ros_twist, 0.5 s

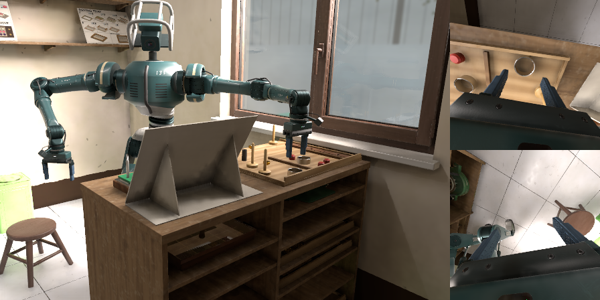R 281 -380 683, 0 0 -100, 0 -100 0, 110. L 423 665 880, 0 0 -100, 68 -73 0, 68. Base. Camera 1850 527 1244, -96 -9 -25, -10 99 2

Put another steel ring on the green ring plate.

right_twist: {linear: {x: 0.000, y: 0.000, z: 0.000}, angular: {x: 0.00, y: 0.00, z: 0.00}}
right_gripper: {position: 0.110}
left_twist: {linear: {x: 0.002, y: 0.000, z: -0.067}, angular: {x: 0.00, y: 0.01, z: 0.02}}
left_gripper: {position: 0.067}
cmd_vel: {linear: {x: 0.000, y: 0.000}, angular: {z: 0.000}}
